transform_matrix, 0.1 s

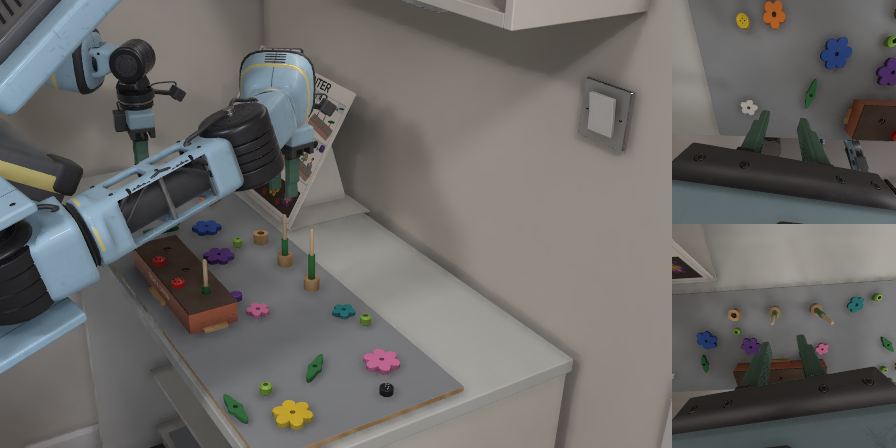R 623 -49 175, -1 0 -100, 0 -100 0, 36. L 530 286 132, 0 0 -100, -34 -94 0, 40. Base. Camera -214 -1161 784, 59 68 -44, 76 -65 1
right matrix: 1.000 0.001 -0.008 0.623 0.001 -1.000 -0.004 -0.049 -0.008 0.004 -1.000 0.175; gripper: 0.036
left matrix: 0.939 -0.343 -0.002 0.530 -0.343 -0.939 -0.002 0.286 -0.001 0.003 -1.000 0.132; gripper: 0.040
base: 0.000 0.000 0.000

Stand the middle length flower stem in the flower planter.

right matrix: 1.000 0.001 0.000 0.635 0.001 -1.000 -0.003 -0.035 0.000 0.003 -1.000 0.147
left matrix: 0.939 -0.343 -0.002 0.530 -0.343 -0.939 -0.003 0.286 -0.001 0.003 -1.000 0.132
